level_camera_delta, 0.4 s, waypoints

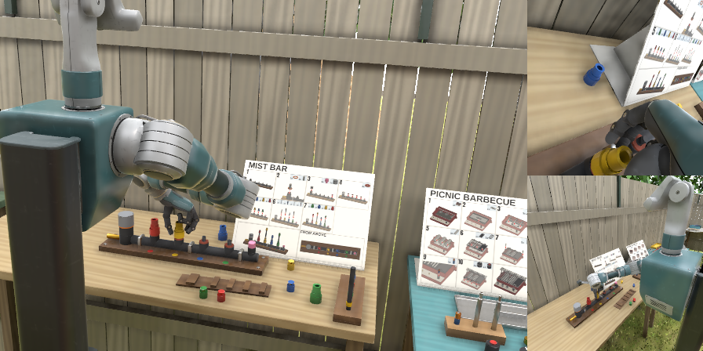R -224 657 1484, 0 100 0, 91 0 41, 37, tips 15 21 124, 24 72 126, 6 72 126, -10 41 61, -22 39 56. Base. Camera 745, 2 30 95, 100 -5 0

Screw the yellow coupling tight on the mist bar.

R499501497500489500499t500500500i500500500m500499500r500500504l500500503 B500500500
